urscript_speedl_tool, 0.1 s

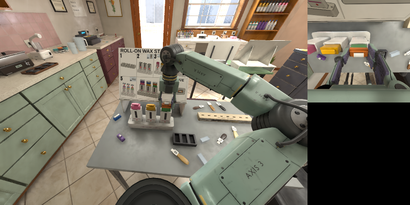R 68 358 411, 0 100 0, 99 0 -10, 49. Base. Camera 537, 0 65 76, 100 0 0

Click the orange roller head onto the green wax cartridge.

speedl(in_tool([0.010, 0.007, -0.035, 0.00, 0.00, 0.00]), a=5)
rq_move(171)
set_base([0.000, 0.000, 0.00])
